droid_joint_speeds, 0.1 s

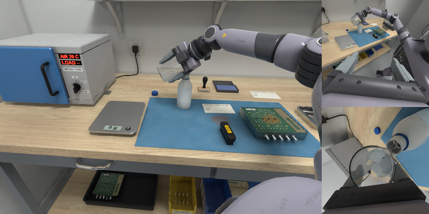R joints -54 116 51 64 -44 48 66, 607 -493 166, 71 31 -63, -67 0 -74, 72. L joints 82 39 -27 108 -58 85 -7, 343 106 351, -1 -89 -45, -100 0 4, 94. Torso joints 338. Camera 128 -58 384, 66 -55 -51, -64 -77 0

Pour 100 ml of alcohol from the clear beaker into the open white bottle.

[0.05, -0.02, -0.01, 0.04, -0.01, 0.00, 0.05, 0.33, -0.01, 0.01, 0.01, 0.00, 0.01, 0.00, -0.01, 0.00, 0.000]
